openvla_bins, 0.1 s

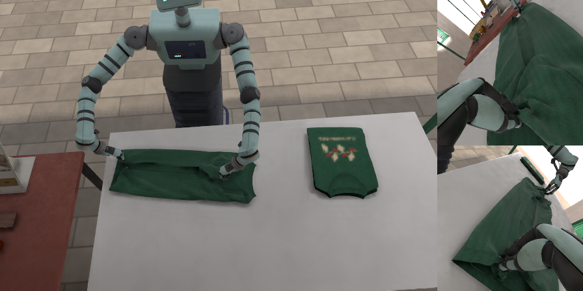R -474 63 1425, 4 49 87, 99 11 -11, 0, tips 12 35 106, 17 44 106, 2 40 106. L 34 138 1338, 4 49 87, 94 -32 14, 0, tips 11 -31 106, 18 -42 106, 2 -40 105. Base. Camera 1284, -4 -50 -87

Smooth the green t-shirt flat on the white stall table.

128 127 130 128 128 128 0 128 128 128 128 128 128 128 128 128 129 130 129 128 126 125 0 128 128 128 128 128 128 128 128 128 128 128 128
